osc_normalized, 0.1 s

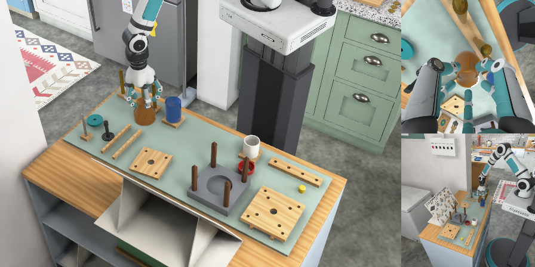R 534 -107 108, -2 5 -100, -25 97 5, 57, tips 0 -36 147, 35 -11 146, 22 29 146, -21 30 147, -34 -11 147. Base. Camera 1360 1018 1333, -50 -50 -71, -72 69 2

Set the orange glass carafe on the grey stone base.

[0.001, -0.006, -0.017, 0.000, 0.000, 0.000, 0.28, 0.000, 0.000, 0.000, 0.000, 0.000, 0.000, 0.000, 0.000, 0.000, 0.000, 0.000, 0.000, 0.000, 0.000, 0.000, 0.000, 0.000, 0.000]
